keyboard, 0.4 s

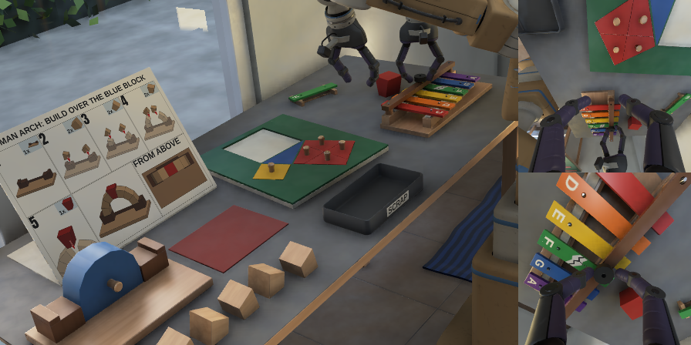R 322 670 1712, 0 100 0, -100 0 9, 31, tips 0 -24 146, 0 24 146. L 145 567 1479, 19 96 22, -75 0 66, 41, tips 0 29 146, 0 -29 146. Base. Camera 749, -6 46 89, 99 13 0

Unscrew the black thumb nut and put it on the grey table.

R> x28 thumb 0 14 -5 index 0 -20 -8
